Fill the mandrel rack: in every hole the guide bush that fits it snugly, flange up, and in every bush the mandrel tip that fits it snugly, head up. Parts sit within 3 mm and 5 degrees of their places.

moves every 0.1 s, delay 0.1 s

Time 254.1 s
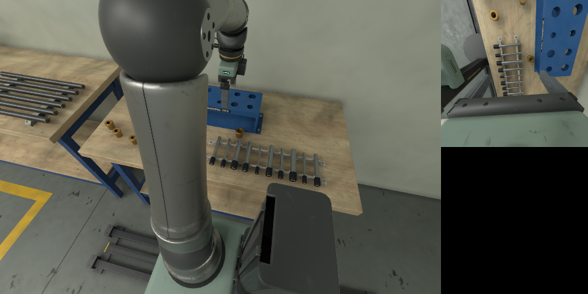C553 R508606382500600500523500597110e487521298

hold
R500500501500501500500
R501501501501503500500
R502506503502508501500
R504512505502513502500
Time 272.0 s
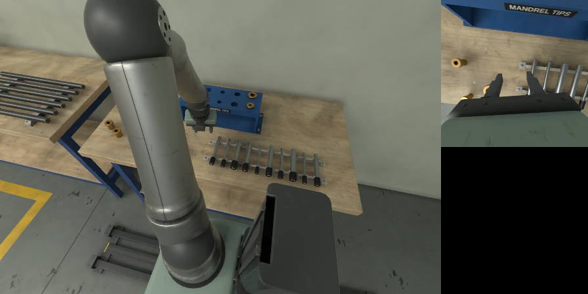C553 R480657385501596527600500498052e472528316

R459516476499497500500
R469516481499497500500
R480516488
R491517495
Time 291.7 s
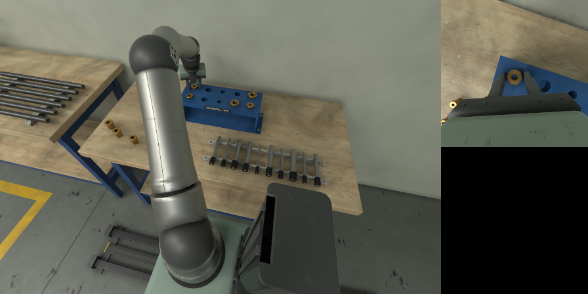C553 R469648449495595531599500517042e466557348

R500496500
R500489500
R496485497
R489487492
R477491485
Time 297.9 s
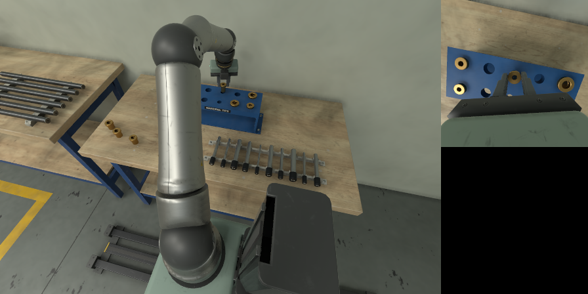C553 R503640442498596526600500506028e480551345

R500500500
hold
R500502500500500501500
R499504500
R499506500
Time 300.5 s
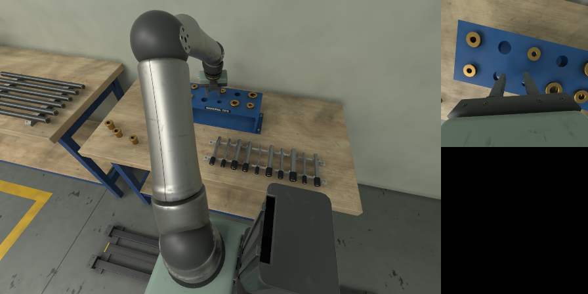C553 R490644427497596527600501509039e475543337

R466505461499498500500
R466509462500498500500
R466512462500497500500
R467514462499497500500
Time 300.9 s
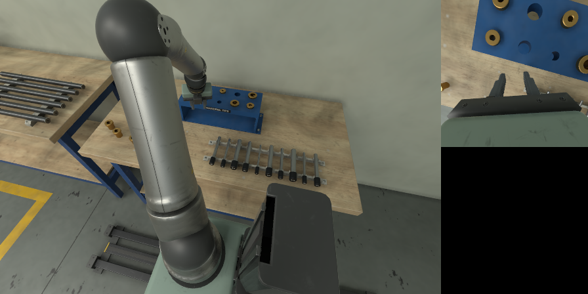C553 R475647409496596527599501513039e469534325

R467515462499498500500
R467515462500498500500
R467516462500497500500
R467516463499497500500
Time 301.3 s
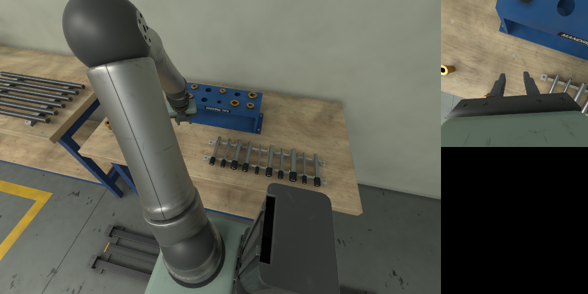C553 R461654393495596526599500517039e465530317

R467516463499498500500
R467516463500498500500
R467515463500497500500
R472515468
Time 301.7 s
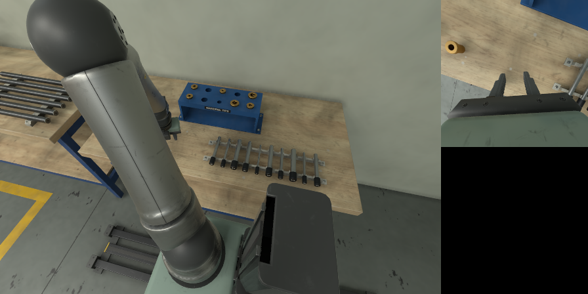C553 R446661376494596526598500520039e459529311

R480515476500498500500
R488515486
R495516494
R499513499
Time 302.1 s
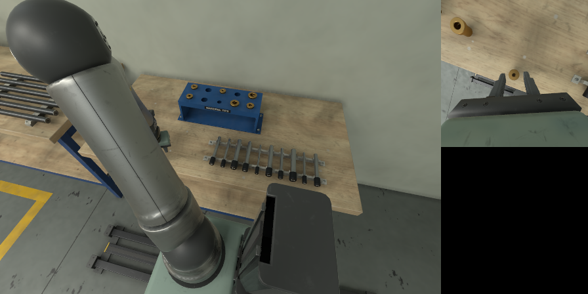C553 R439667367494596526597500523039e453530310

R500506501
hold
hold
hold
R500506499
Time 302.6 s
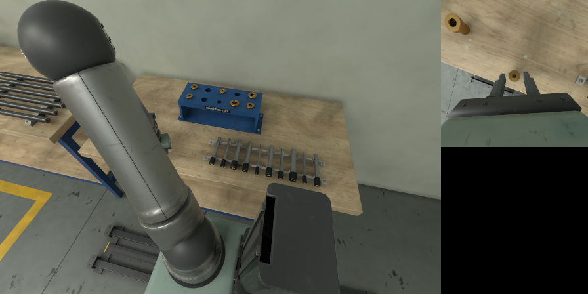C553 R439670367494596526597500523039e453532313

R499511499
R500509500
R500505500
hold
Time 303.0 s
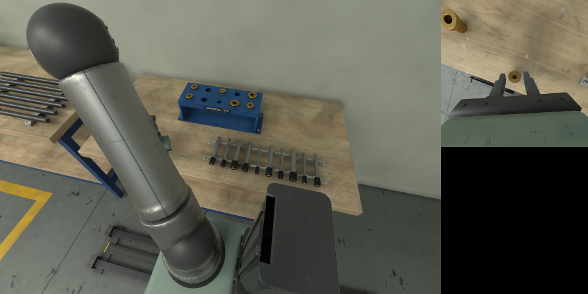C553 R438673367494596526597500523039e452534316

hold
R500500500500500500462
hold
hold
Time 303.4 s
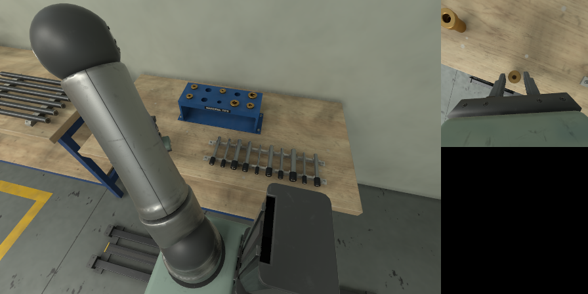C553 R438674367494596526597500523027e452534317

hold
R500499500
R500493500
R501487501
R507484506
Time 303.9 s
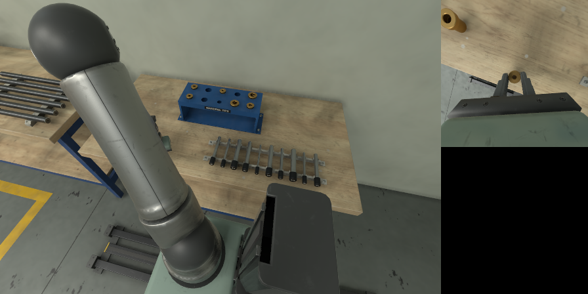C553 R439672367494596526597500523027e453533315

R515483514500501500500
R524480522500502500500
R531478528500503500500
R534477532500503500500
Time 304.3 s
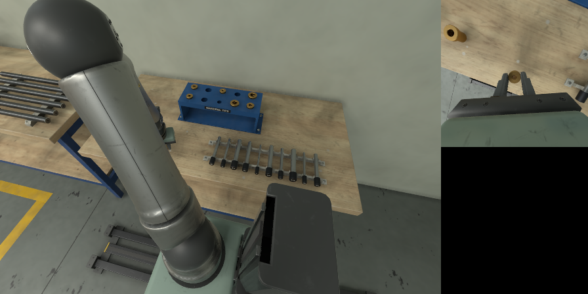C553 R445665373494596526598500521027e457530312

R535477532500503500500e513498502
R534476531500503500500
R533476531500502500500
R534477532500502499500
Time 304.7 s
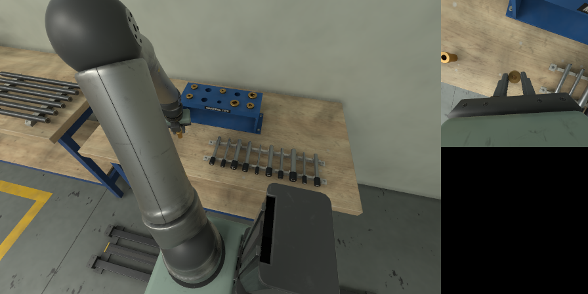C553 R460654387495596526599501517027e464529313

R534477532500503499500
R533477532500503500500
R535477532501503500500
R535479532501503500500
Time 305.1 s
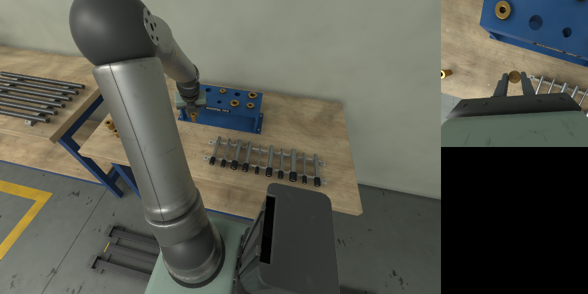C553 R474644401496597525599500513027e469529317

R535483532500503500500
R536488534500503500500
R535494533
R528499526500502500500
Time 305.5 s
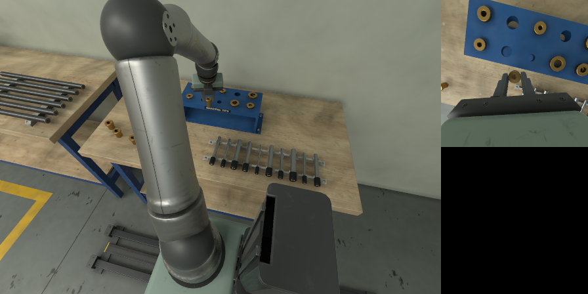C553 R490637415497597526600500509027e473533325

R520502518
R510507510501501500500
R503511504
R500508500
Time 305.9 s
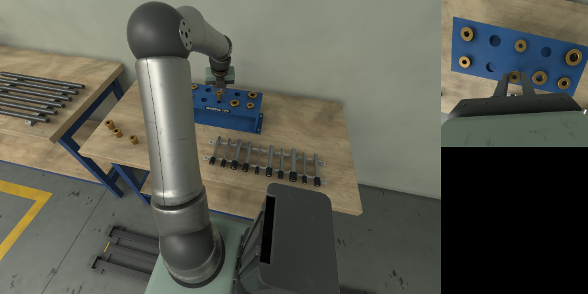C553 R499638424498597526600501507027e477538332

hold
hold
hold
R500502500
